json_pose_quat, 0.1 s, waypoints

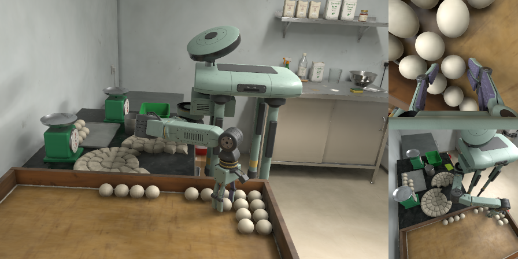R 82 492 43, 0 0 -100, 71 71 0, 64. Base. Camera 216 1521 717, -1 -93 -36, -100 -1 6
{"arm": {"position": [0.082, 0.492, 0.043], "rotation": [0.001, -0.383, -0.924, 0.001], "gripper": 0.064}, "base": [0.000, 0.000, 0.000]}

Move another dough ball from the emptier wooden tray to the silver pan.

{"arm": {"position": [0.082, 0.491, 0.040]}}
